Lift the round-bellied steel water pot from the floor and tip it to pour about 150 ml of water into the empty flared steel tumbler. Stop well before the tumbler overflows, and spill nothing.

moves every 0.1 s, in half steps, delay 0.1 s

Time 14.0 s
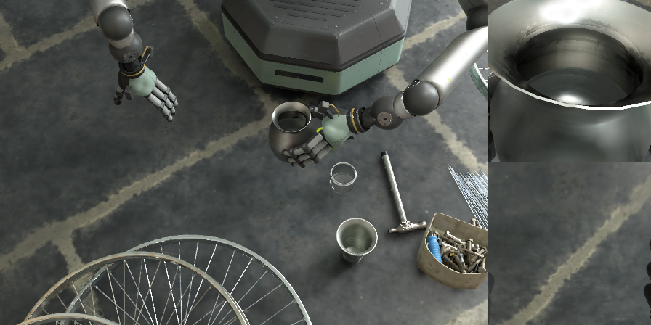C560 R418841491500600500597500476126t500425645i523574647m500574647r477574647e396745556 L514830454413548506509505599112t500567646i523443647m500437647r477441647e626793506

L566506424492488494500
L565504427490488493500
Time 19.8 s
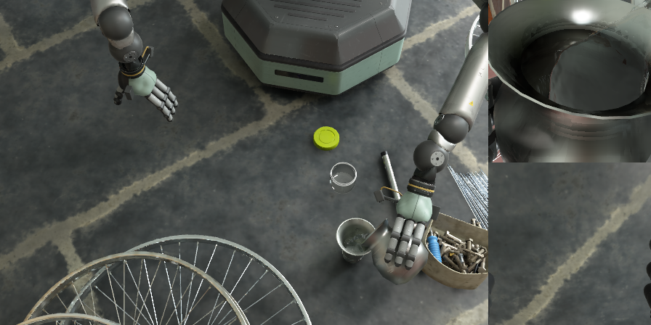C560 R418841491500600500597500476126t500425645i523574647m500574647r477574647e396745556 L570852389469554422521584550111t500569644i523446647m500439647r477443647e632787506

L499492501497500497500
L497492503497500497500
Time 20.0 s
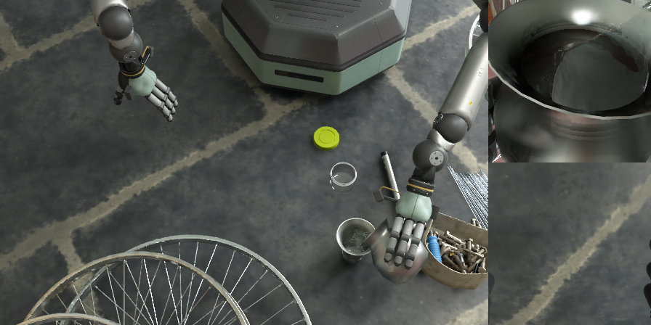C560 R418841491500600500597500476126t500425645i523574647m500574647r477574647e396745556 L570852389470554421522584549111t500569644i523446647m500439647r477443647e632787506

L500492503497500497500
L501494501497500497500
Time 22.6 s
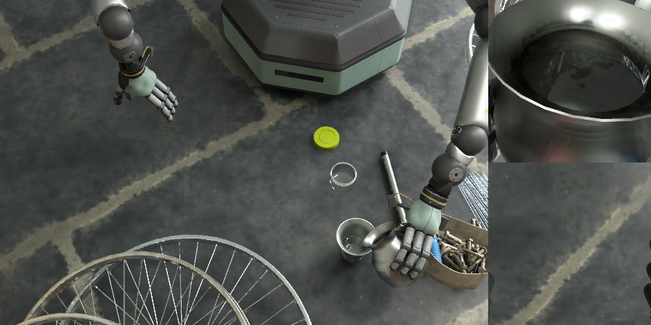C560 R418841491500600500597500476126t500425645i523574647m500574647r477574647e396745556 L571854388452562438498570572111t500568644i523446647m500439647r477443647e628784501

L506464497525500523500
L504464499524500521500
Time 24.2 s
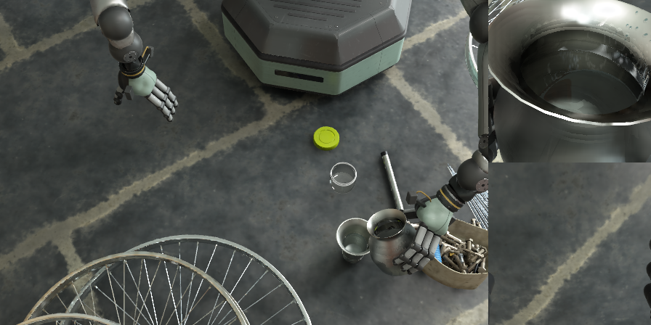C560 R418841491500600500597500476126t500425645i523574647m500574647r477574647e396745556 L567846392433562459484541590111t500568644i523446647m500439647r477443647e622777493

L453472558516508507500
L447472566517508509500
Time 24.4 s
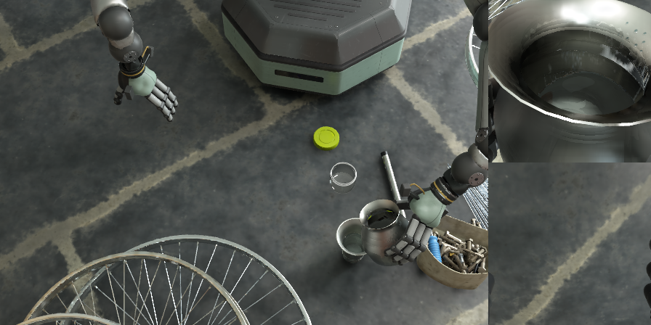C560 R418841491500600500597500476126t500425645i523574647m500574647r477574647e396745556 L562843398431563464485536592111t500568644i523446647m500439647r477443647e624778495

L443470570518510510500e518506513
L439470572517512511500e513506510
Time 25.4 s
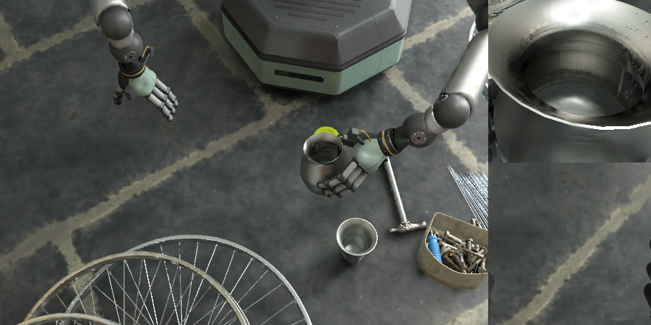C560 R418841491500600500597500476126t500425645i523574647m500574647r477574647e396745556 L527832439417555497502508600111t500568644i523445647m500439647r477443647e628787503

L432484576510512507500
L433490577508512506500
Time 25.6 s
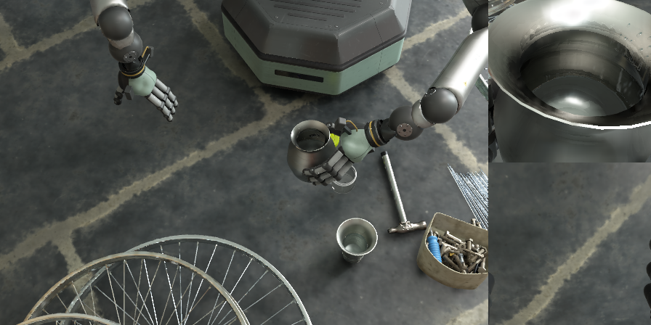C560 R418841491500600500597500476126t500425645i523574647m500574647r477574647e396745556 L519831448415553503506504600111t500568644i523446647m500439647r477443647e626790504

L437492573506512506500
L436496577506512506500
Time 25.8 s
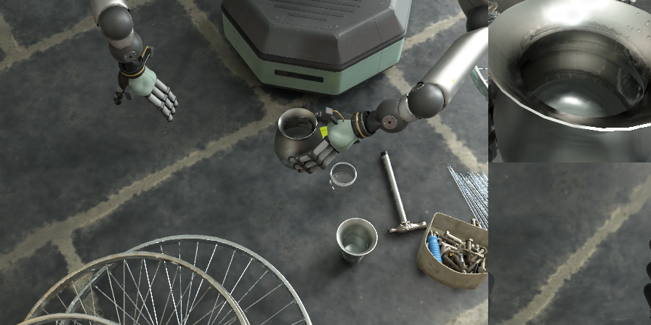C560 R418841491500600500597500476126t500425645i523574647m500574647r477574647e396745556 L514830454415552507509503600111t500568644i523445647m500439647r477442647e625791505

L436494577504512504500e477520506
L434498582504512504500e473520504
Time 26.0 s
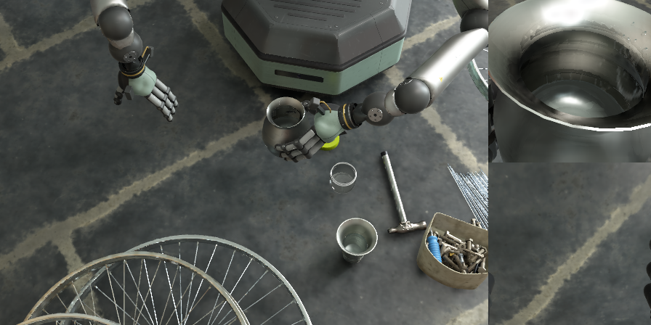C560 R418841491500600500597500476126t500425645i523574647m500574647r477574647e396745556 L507830462414550511514501599111t500568644i523445647m500439647r477442647e623794506

L433498580503512503500
L434502579503512503500
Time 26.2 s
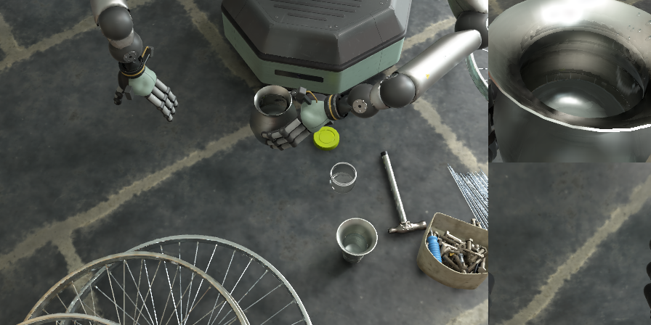C560 R418841491500600500597500476126t500425645i523574647m500574647r477574647e396745556 L500830471414549516518500598111t500568644i523445647m500439647r477442647e620796506

L433506577503512503500
L436516577501510501500
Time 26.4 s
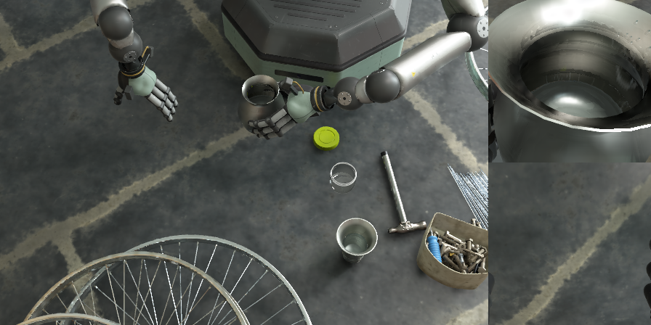C560 R418841491500600500597500476126t500425645i523574647m500574647r477574647e396745556 L492831479415548520522499597111t500568644i523445647m500439647r477442647e616799507

L439522575501510501500
L442530572501512501500
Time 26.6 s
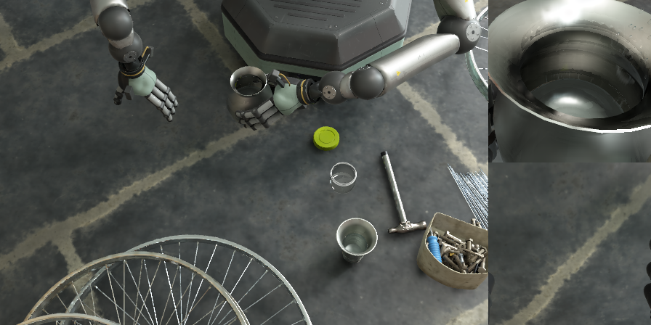C560 R418841491500600500597500476126t500425645i523574647m500574647r477574647e396745556 L485833488415548524526499597111t500568644i523445647m500439647r477442647e611802508

L442538569503512503500
L447550566501510501500
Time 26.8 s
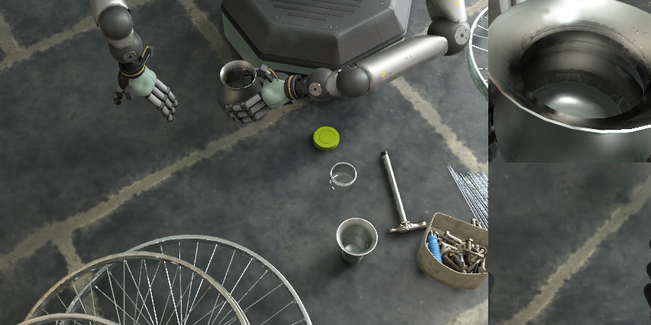C560 R418841491500600500597500476126t500425645i523574647m500574647r477574647e396745556 L479837495416547528531498595111t500568644i523445647m500439647r477442647e606805509

L452560562501510501500
L460572551501508501500
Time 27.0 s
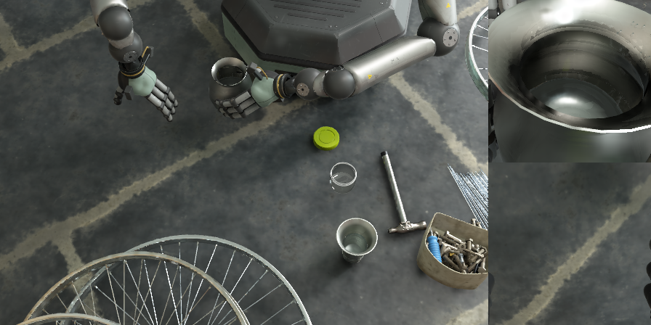C560 R418841491500600500597500476126t500425645i523574647m500574647r477574647e396745556 L471845504417546532535497594111t500568644i523445647m500439647r477442647e598809512

L467582541501508501500
L479588527500506500500
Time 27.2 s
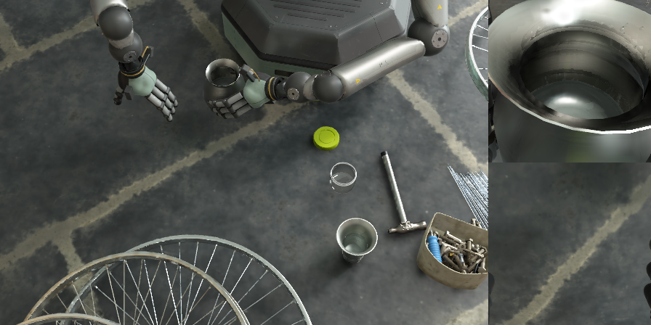C560 R418841491500600500597500476126t500425645i523574647m500574647r477574647e396745556 L468852508418546534537497593111t500568644i523445647m500439647r477442647e596810513

L489584514499504501500
L496578507500504500500
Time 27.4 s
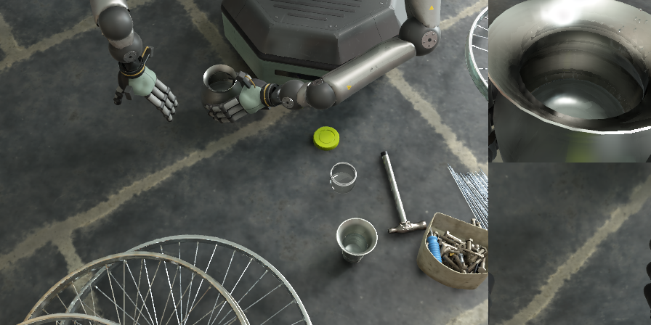C560 R418841491500600500597500476126t500425645i523574647m500574647r477574647e396745556 L466862510419545536539497592111t500568644i523445647m500439647r477442647e591811515

L499572504
L500560500
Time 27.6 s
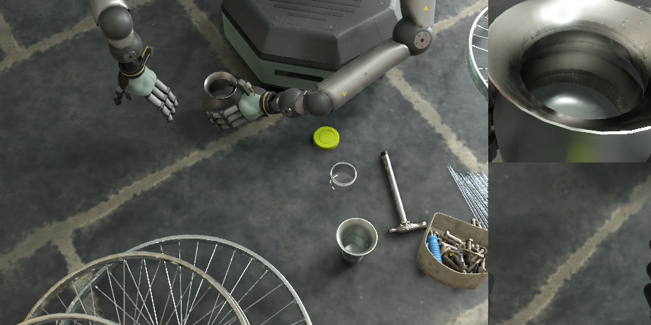C560 R418841491500600500597500476126t500425645i523574647m500574647r477574647e396745556 L466872511419545538541497591111t500568644i523445647m500439647r477442647e585812516

L501552501500502500500
L501542499
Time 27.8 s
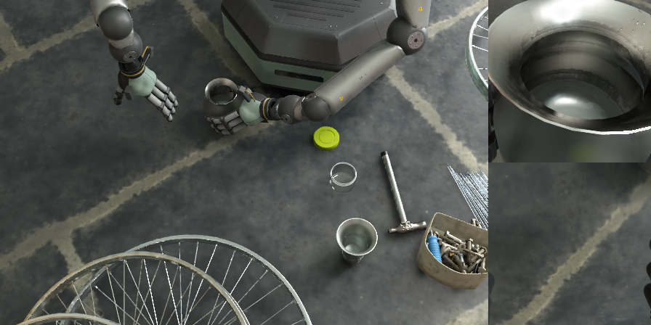C560 R418841491500600500597500476126t500425645i523574647m500574647r477574647e396745556 L466877511419545538541497591111t500568644i523445647m500439647r477442647e584812517

L501532499
L501520499
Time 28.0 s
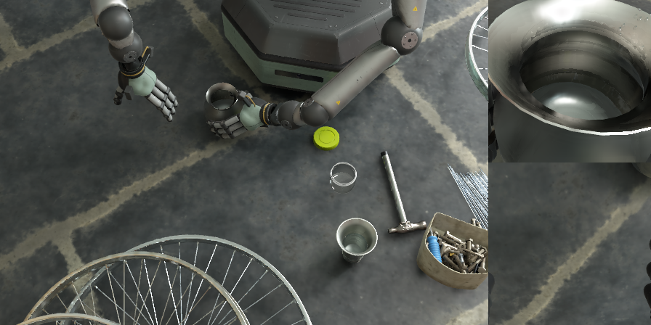C560 R418841491500600500597500476126t500425645i523574647m500574647r477574647e396745556 L466883511419545539542497591111t500568644i523445647m500439647r477442647e579812517

L500512500
hold
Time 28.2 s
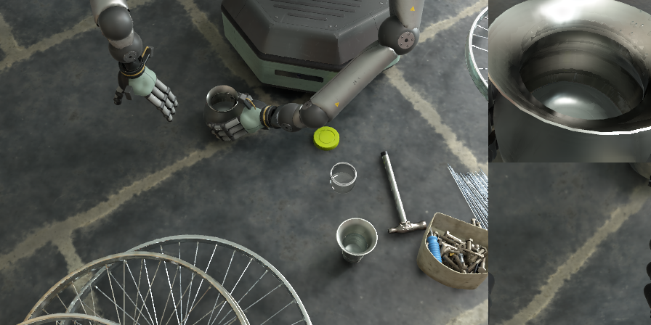C560 R418841491500600500597500476126t500425645i523574647m500574647r477574647e396745556 L466884511419545539542497591111t500568644i523445647m500439647r477442646e579812517

L503502500
hold
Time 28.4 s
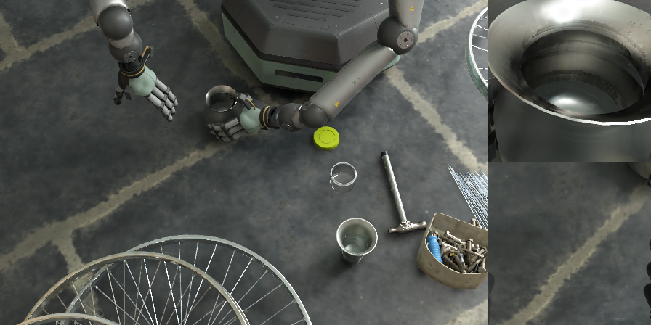C560 R418841491500600500597500476126t500425645i523574647m500574647r477574647e396745556 L466884511419545539542497591111t500568644i523445647m500439647r477442646e578812517

hold
L500496500500500500500
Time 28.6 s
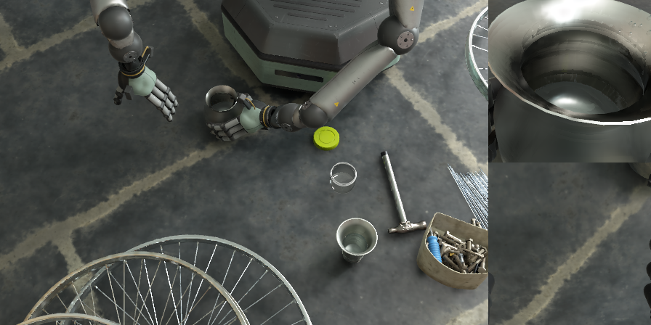C560 R418841491500600500597500476126t500425645i523574647m500574647r477574647e396745556 L466884511419545538542497591111t500568644i523446647m500439647r477442646e578812517

hold
hold
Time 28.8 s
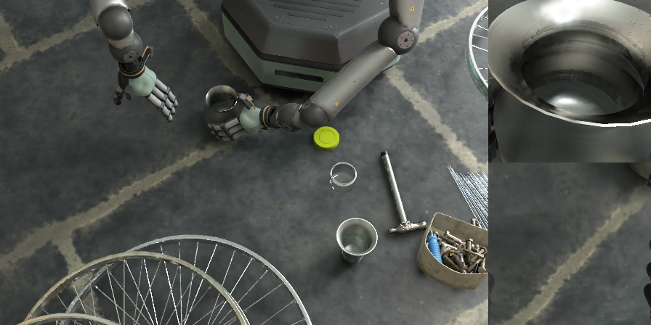C560 R418841491500600500597500476126t500425645i523574647m500574647r477574647e396745556 L466884511420545538542497591111t500568644i523445647m500439647r477442646e578812517

hold
hold
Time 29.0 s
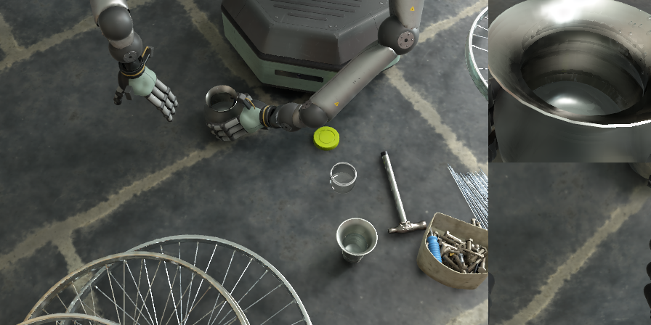C560 R418841491500600500597500476126t500425645i523574647m500574647r477574647e396745556 L466884511420545538542497591111t500568644i523445647m500439647r477442646e578812517

hold
hold
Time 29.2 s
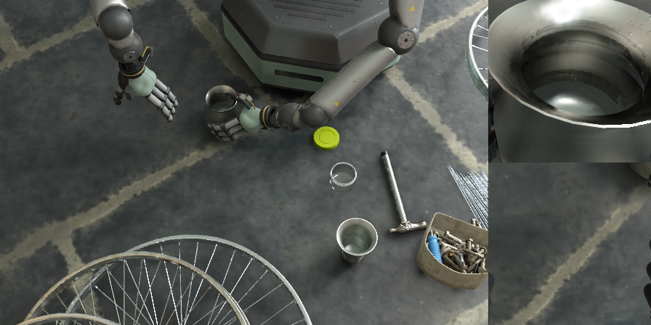C560 R418841491500600500597500476126t500425645i523574647m500574647r477574647e396745556 L466884511420545538542497591111t500568644i523445647m500439647r477442646e578812517

hold
L500498500t500477503i500511501m500511502r500512501
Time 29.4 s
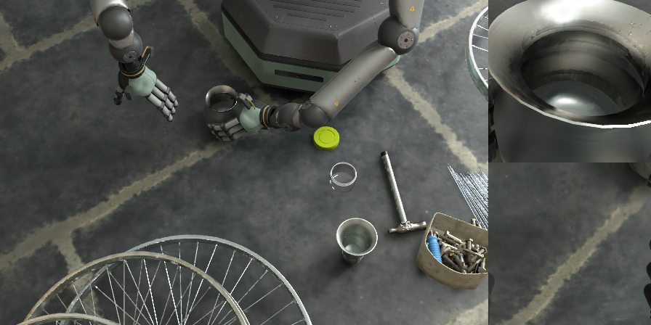C560 R418841491500600500597500476126t500425645i523574647m500574647r477574647e396745556 L466884511420545538542497591111t500568644i523445647m500439647r477442646e578812517

Lt500493501i500503500m500503500r500504500
Lt500501500i500499500m500499500r500499500
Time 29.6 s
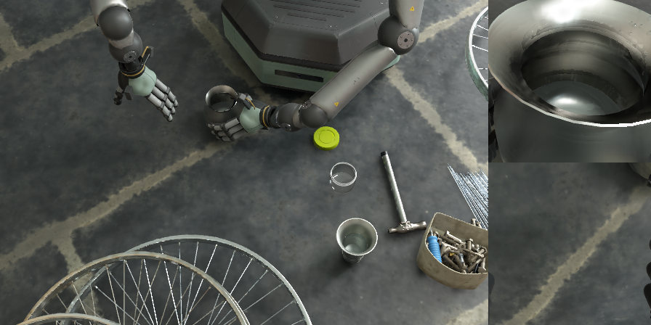C560 R418841491500600500597500476126t500425645i523574647m500574647r477574647e396745556 L466884511420545538542497591112t500568644i523445647m500439647r477442646e578812517

hold
Li500499500m500499500r500499500
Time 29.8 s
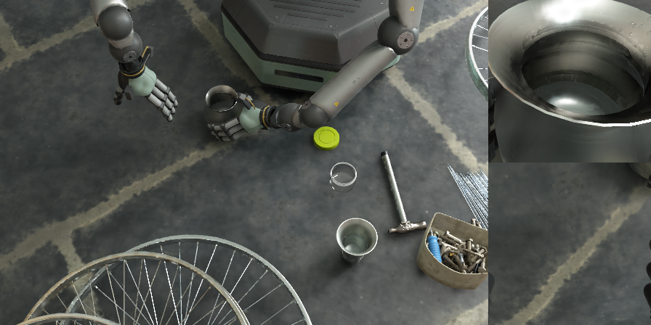C560 R418841491500600500597500476126t500425645i523574647m500574647r477574647e396745556 L465884511419545538542497591115t500570644i523444647m500438647r477441646e578812517

Lt500500501i500499500m500499500
Lt500502500i500497500m500497500r500497500
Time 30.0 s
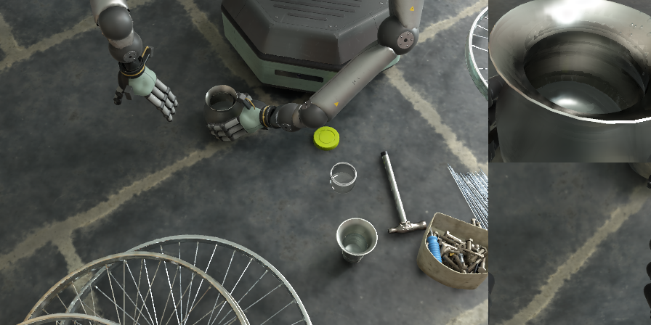C560 R418841491500600500597500476126t500425645i523574647m500574647r477574647e396745556 L465884511419545538542497591115t500571644i523444647m500437647r477440646e578812517

Lt500504500i500491500m500493500r500492500
Lt500505500i500491500m500491500r500492501
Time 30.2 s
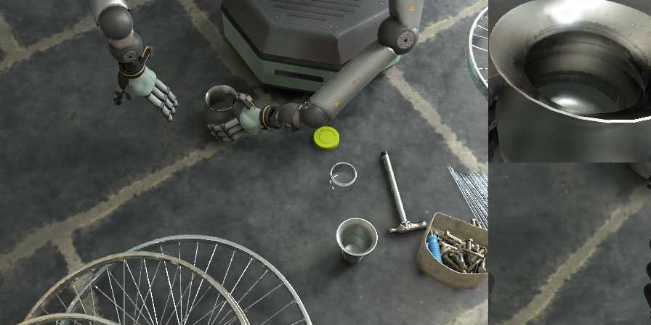C560 R418841491500600500597500476126t500425645i523574647m500574647r477574647e396745556 L465884511419545538542497591119t500572644i523442647m500435647r477439646e578812517

Lt500503501i500488500r500493501
Lt500500501r500495500
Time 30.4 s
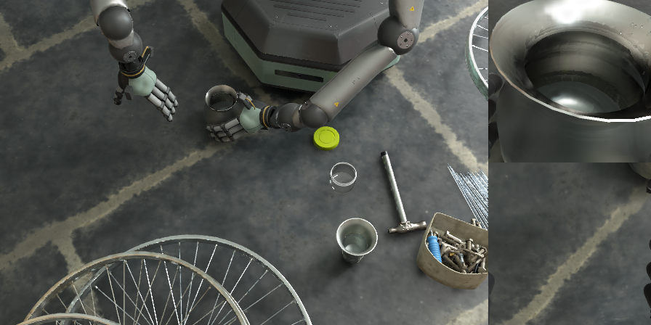C560 R418841491500600500597500476126t500425645i523574647m500574647r477574647e396745556 L466884511419545538542497591126t500575644i523435647m500429646r477432647e578812517

Lt500498501m500501500
L503498500m500501500r500498500
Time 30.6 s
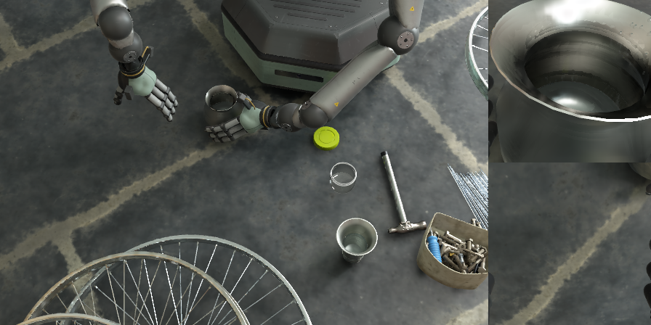C560 R418841491500600500597500476126t500425645i523574647m500574647r477574647e396745556 L466884511419545538542497591126t500575645i523429647m500428646r477429647e578812517

L506496497t500503499i500496499m500497499r500495499
L513494493499500499500t500507497i500493497m500493497r500493497
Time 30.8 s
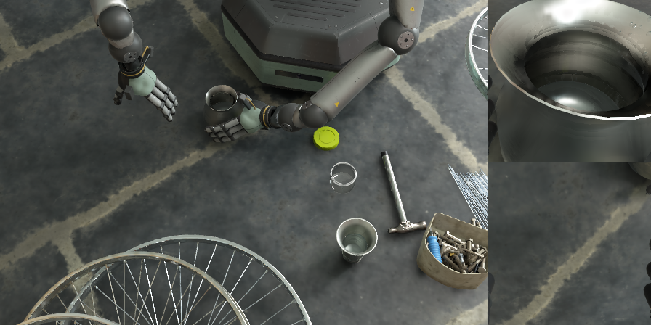C560 R418841491500600500597500476126t500425645i523574647m500574647r477574647e396745556 L466884511419545538542497591126t500574645i523428647m500428647r477428647e578812517

L521486490t500510495i500490495m500490495r500491495
L528478489t500511494i500489494m500489494r500489494
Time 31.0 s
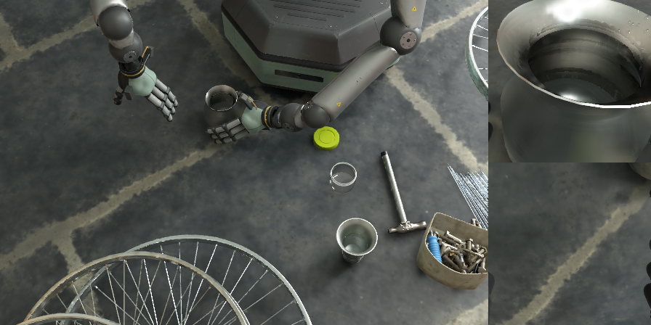C560 R418841491500600500597500476126t500425645i523574647m500574647r477574647e396745556 L467883510420546538542497591126t500578643i523424645m500424645r477424645e580812516

L535466485t500512492i500488492m500488492r500488492
L541456479m500491494r500491494
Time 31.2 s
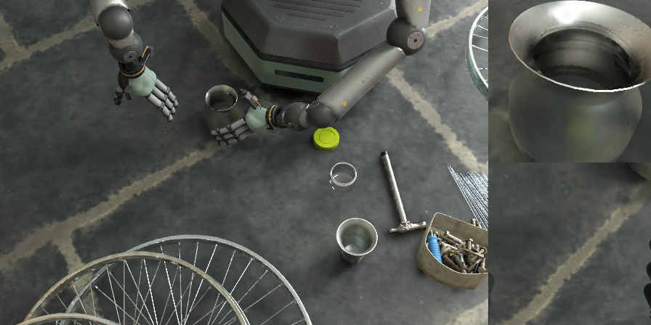C560 R418841491500600500597500476126t500425645i523574647m500574647r477574647e396745556 L471881508420546538542497591126t500584640i523417641m500417641r477417641e584812516

L547446476
L551436478
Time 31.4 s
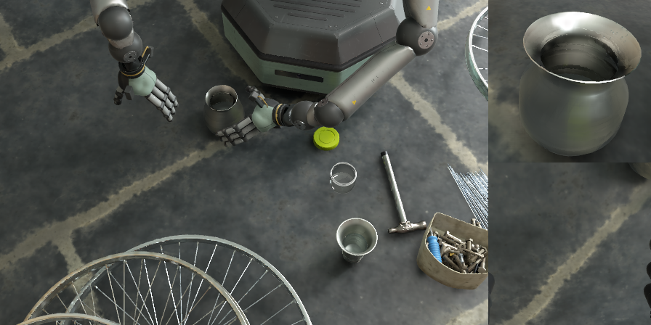C560 R418841491500600500597500476126t500425645i523574647m500574647r477574647e396745556 L476876506420546538542498591126t500589636i523412637m500412637r477411637e589811515

L550428476501500501500t500502499
L547424476
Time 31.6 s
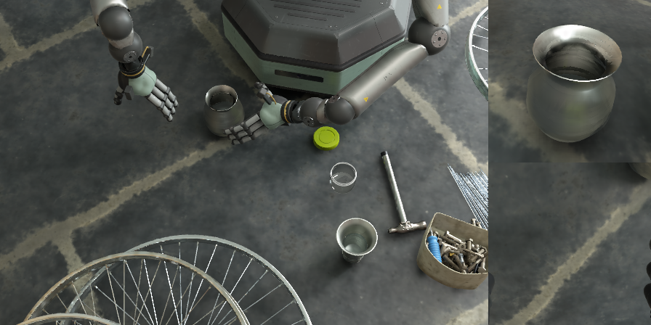C560 R418841491500600500597500476126t500425645i523574647m500574647r477574647e396745556 L482866503420546538541497591126t500591635i523410636m500410636r477410637e600810514

L538422479
L534424480
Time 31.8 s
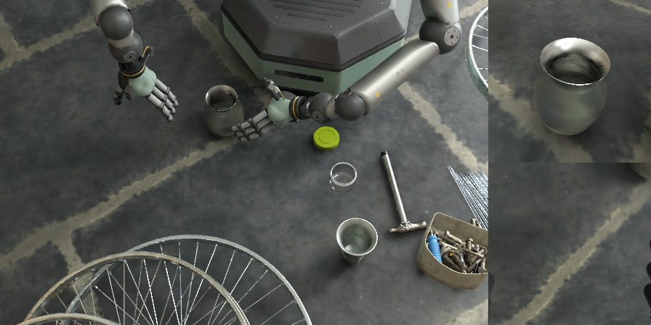C560 R418841491500600500597500476126t500425645i523574647m500574647r477574647e396745556 L486860501420546538541497591126t500592635i523410636m500410636r477410636e603809514

L527434485
L523448489
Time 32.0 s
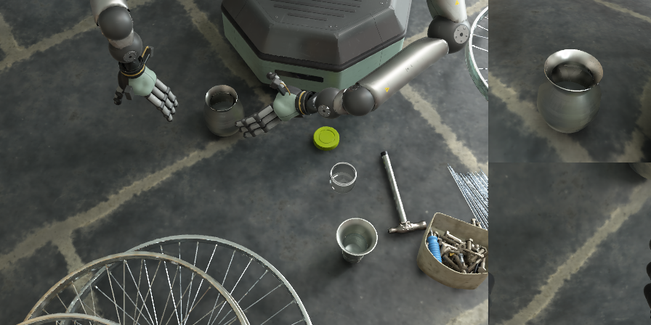C560 R418841491500600500597500476126t500425645i523574647m500574647r477574647e396745556 L490851499420546538541497591126t500592635i523410636m500410636r477410636e609806512

L516464493
L510478496
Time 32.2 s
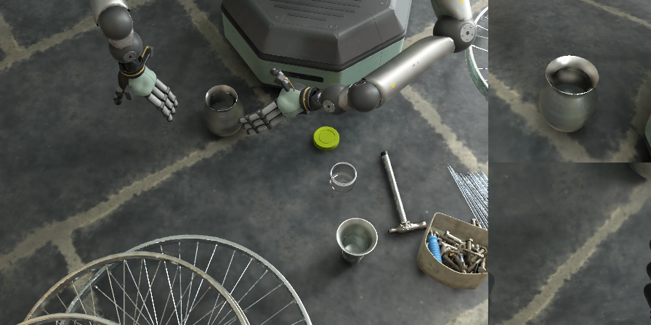C560 R418841491500600500597500476126t500425645i523574647m500574647r477574647e396745556 L492848498420546538541497591126t500592635i523410636m500410636r477410636e610805512

hold
L501496501
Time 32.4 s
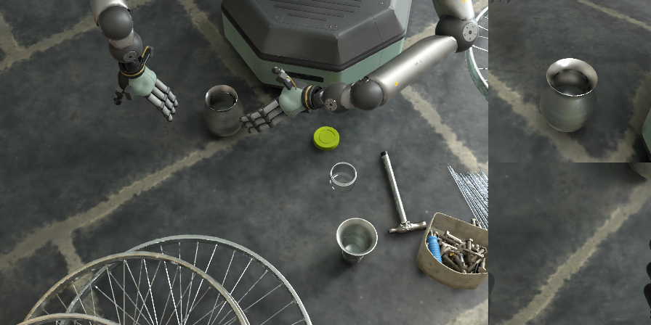C560 R418841491500600500597500476126t500425645i523574647m500574647r477574647e396745556 L492846498420546538541497591126t500592635i523410636m500410636r477410636e611805511

hold
L500498500
